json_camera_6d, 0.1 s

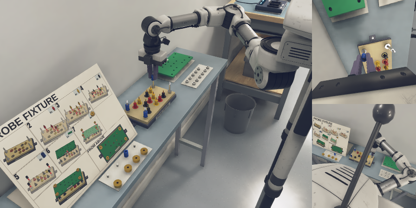R -13 -123 1172, 2 79 62, 86 30 -41, 14. Base. Camera 710, -1 -79 -61
{"arm": {"position": [-0.013, -0.123, 1.172], "rotation": [0.507, -0.538, 0.673, 0.862, 0.302, -0.408], "gripper": 0.014}, "base": [0.000, 0.000, 0.000]}

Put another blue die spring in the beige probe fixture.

{"arm": {"position": [-0.013, -0.122, 1.173], "rotation": [0.508, -0.538, 0.673, 0.861, 0.303, -0.408], "gripper": 0.000}, "base": [0.000, 0.000, 0.000]}
